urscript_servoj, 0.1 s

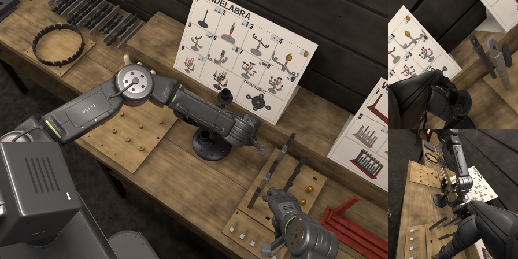R joints -40 118 44 110 130 -51 -35, 471 -227 324, 0 0 -100, 44 90 0, 81, tips 13 -10 103, 18 89 104, 3 89 105, -11 90 102, -24 88 86. L joints 94 6 -114 68 64 -68 94, 643 19 152, -1 0 -100, -93 -37 1, 22, tips 13 -22 104, 19 -57 105, 4 -57 105, -8 -33 50, -18 -33 45. Torso joints 783. Base. Camera 188 -290 1190, 28 37 -89, 80 -59 1
servoj([-0.6942, 2.0554, 0.7648, 1.9173, 2.2700, -0.8931, -0.6028]) # right
rq_move(0) # right
set_thumb([0.013, -0.010, 0.103]) # right
set_index([0.018, 0.089, 0.104]) # right
set_middle([0.003, 0.089, 0.105]) # right
set_ring([-0.011, 0.090, 0.102]) # right
set_little([-0.024, 0.088, 0.086]) # right
servoj([1.6379, 0.1110, -1.9844, 1.1869, 1.1087, -1.1917, 1.6492]) # left
rq_move(186) # left
set_thumb([0.013, -0.022, 0.104]) # left
set_index([0.019, -0.057, 0.105]) # left
set_middle([0.004, -0.057, 0.105]) # left
set_ring([-0.008, -0.033, 0.050]) # left
set_little([-0.018, -0.033, 0.045]) # left
set_torso([0.783])
set_base([0.000, 0.000, 0.0000])

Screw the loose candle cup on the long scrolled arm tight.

servoj([1.6377, 0.1101, -1.9842, 1.1929, 1.1076, -1.1953, 1.6553]) # left
rq_move(233) # left
set_thumb([0.016, -0.052, 0.091]) # left
set_index([0.018, -0.042, 0.101]) # left
set_middle([0.004, -0.042, 0.099]) # left
set_ring([-0.008, -0.034, 0.048]) # left
set_little([-0.018, -0.034, 0.044]) # left
set_base([0.000, 0.000, 0.0001])
